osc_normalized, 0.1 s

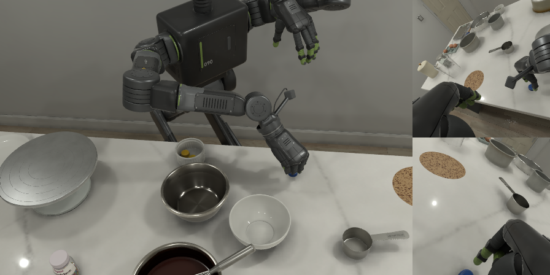R 610 -102 37, -1 15 -99, 100 9 0, 28, tips 18 4 124, 17 54 126, 5 40 64, -10 38 59, -22 38 54. L 436 22 282, 0 0 -100, -100 0 0, 96, tips 15 12 123, 21 -106 124, 4 -106 125, -13 -107 122, -28 -104 102. Camera 1150 -657 884, -65 35 -68, 55 83 -11

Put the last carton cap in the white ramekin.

[-0.004, -0.006, -0.015, 0.000, 0.000, 0.000, 0.41, 0.000, 0.000, 0.000, 0.000, 0.000, 0.000, 0.000, 0.000, 0.000, 0.000, 0.000, 0.000, 0.000, 0.000, 0.000, 0.000, 0.000, 0.000, 0.000, 0.000, 0.000, -1.00, 0.000, 0.000, 0.000, 0.000, 0.000, 0.000, 0.000, 0.000, 0.000, 0.000, 0.000, 0.000, 0.000, 0.000, 0.000]
